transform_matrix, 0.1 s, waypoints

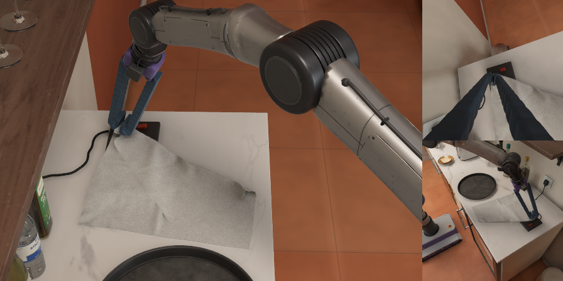R 787 -849 976, 29 -32 -90, -87 31 -39, 2. Camera 508 482 2085, 3 -75 -66, -100 -3 -1
matrix: -0.402 -0.868 0.292 0.787 -0.897 0.309 -0.316 -0.849 0.184 -0.389 -0.903 0.976; gripper: 0.002

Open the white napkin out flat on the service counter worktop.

matrix: -0.633 -0.713 0.301 0.789 -0.771 0.544 -0.332 -0.855 0.073 -0.442 -0.894 0.976; gripper: 0.001
